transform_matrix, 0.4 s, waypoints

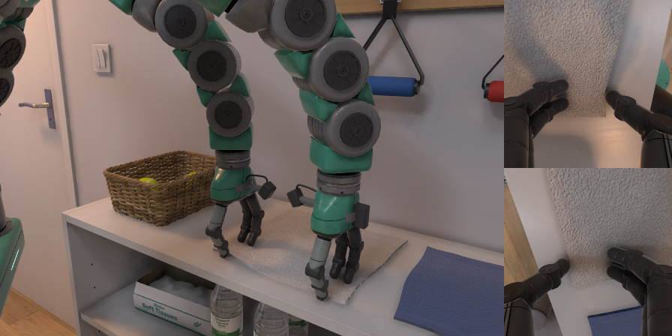R 627 -214 878, 2 2 -100, 88 48 3, 41, tips 0 -29 145, 12 29 146, -12 29 146. L 533 -44 878, 3 2 -100, -88 -47 -4, 41, tips 0 29 146, 12 -30 147, -12 -30 147. Camera 317 -651 1200, 36 89 -27, 93 -37 1
right matrix: -0.479 0.878 0.024 0.627 0.878 0.478 0.017 -0.214 0.004 0.030 -1.000 0.878; gripper: 0.041; thumb: 0.000 -0.029 0.145; index: 0.012 0.029 0.146; middle: -0.012 0.029 0.146
left matrix: 0.475 -0.880 0.031 0.533 -0.880 -0.474 0.016 -0.044 0.000 -0.035 -0.999 0.878; gripper: 0.041; thumb: 0.000 0.029 0.146; index: 0.012 -0.030 0.147; middle: -0.012 -0.030 0.147

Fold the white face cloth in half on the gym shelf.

right matrix: -0.479 0.878 0.023 0.627 0.878 0.479 0.017 -0.214 0.004 0.028 -1.000 0.877; gripper: 0.029; thumb: 0.000 -0.023 0.145; index: 0.012 0.022 0.146; middle: -0.012 0.022 0.146
left matrix: 0.475 -0.880 0.030 0.533 -0.880 -0.474 0.016 -0.044 0.000 -0.034 -0.999 0.877; gripper: 0.026; thumb: 0.000 0.020 0.146; index: 0.012 -0.022 0.147; middle: -0.012 -0.022 0.147
